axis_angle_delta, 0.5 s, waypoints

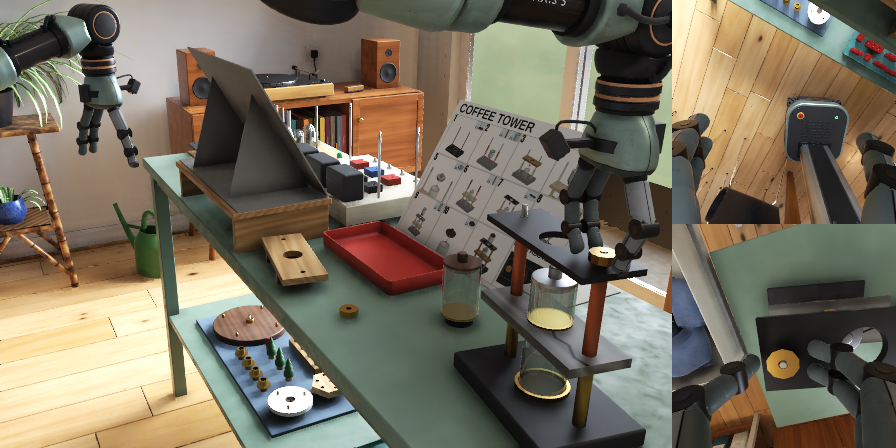R 381 -686 245, 0 0 -100, 59 81 0, 42, tips 0 -30 145, 12 29 146, -12 29 147. L 390 238 193, 0 0 -100, 0 -100 0, 126, tips 0 75 145, 12 -74 147, -12 -74 147. Base. Camera -308 -890 525, 72 59 -36, 63 -77 0

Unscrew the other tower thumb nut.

right position: -0.1 0.0 -0.1; rotation: 0.00 0.00 -1.00 63.1; gripper: 4.2; thumb: 0.0 0.0 0.0; index: 0.0 -0.1 0.0; middle: 0.0 0.0 0.0
left position: 0.0 0.0 0.0
